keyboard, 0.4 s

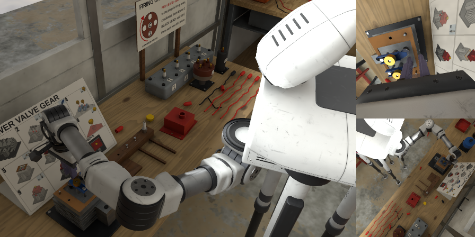R -298 809 674, 0 100 0, -83 0 55, 17. Base. Camera 957, 3 64 76, 100 -5 0

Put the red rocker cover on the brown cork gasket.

> d38 r41 w42 e7 z35
